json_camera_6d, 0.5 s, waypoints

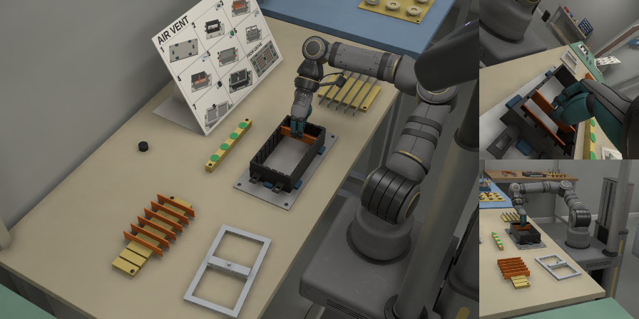R 155 -68 1471, -1 74 67, -47 59 -66, 0, tips 13 32 104, 20 45 105, 5 44 105. Base. Camera 1922, -2 -70 -71
{"arm": {"position": [0.155, -0.068, 1.471], "rotation": [0.884, 0.322, -0.340, -0.468, 0.592, -0.656], "gripper": 0.000, "thumb": [0.013, 0.032, 0.104], "index": [0.020, 0.045, 0.105], "middle": [0.005, 0.044, 0.105]}, "base": [0.000, 0.000, 0.000]}

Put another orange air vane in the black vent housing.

{"arm": {"position": [0.155, -0.055, 1.485], "rotation": [0.884, 0.324, -0.337, -0.468, 0.581, -0.666], "gripper": 0.002, "thumb": [0.013, 0.031, 0.104], "index": [0.020, 0.045, 0.105], "middle": [0.005, 0.045, 0.105]}, "base": [0.000, 0.000, 0.000]}
